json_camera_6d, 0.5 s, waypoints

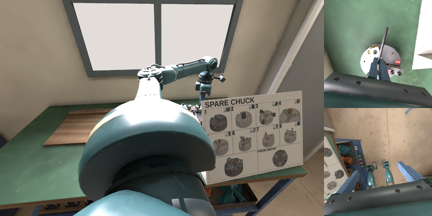R 451 175 19, 0 83 56, 18 55 -82, 110. L 216 -30 711, 1 83 56, -15 55 -82, 5. Base. Head 80 34. Camera 489, 0 -83 -56
{"right": {"position": [0.451, 0.175, 0.019], "rotation": [0.984, -0.100, 0.148, 0.179, 0.548, -0.817], "gripper": 0.110}, "left": {"position": [0.216, -0.030, 0.711], "rotation": [0.989, 0.075, -0.129, -0.148, 0.554, -0.819], "gripper": 0.005}, "base": [0.000, 0.000, 0.000], "head": [1.391, 0.590]}

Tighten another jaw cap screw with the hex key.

{"right": {"position": [0.452, 0.175, 0.019], "rotation": [0.984, -0.100, 0.148, 0.179, 0.548, -0.817], "gripper": 0.110}, "left": {"position": [0.214, -0.029, 0.710], "rotation": [0.677, 0.406, -0.613, -0.736, 0.383, -0.559], "gripper": 0.000}, "base": [-0.001, 0.000, 0.000], "head": [1.389, 0.590]}
